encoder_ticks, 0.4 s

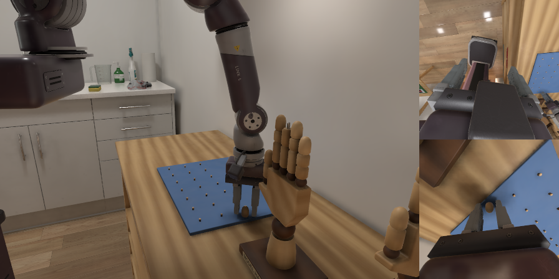R joints 96 62 35 68 0 15 -77, 21 -580 30, 0 1 -100, 31 95 1, 30. L joints -39 17 37 94 0 33 39, 347 -48 276, 0 0 -100, 0 -100 0, 94. Torso joints 845. Base. Camera -555 -450 394, 95 -7 -31, -8 -100 0
3136,2753,2451,2827,2044,2214,1166,30,1601,2237,2465,3115,2049,2421,2494,94,845,0,0,2048

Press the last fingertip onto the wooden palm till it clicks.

3136,2754,2450,2826,2043,2216,1167,0,1601,2237,2465,3115,2049,2422,2495,94,845,0,0,2048
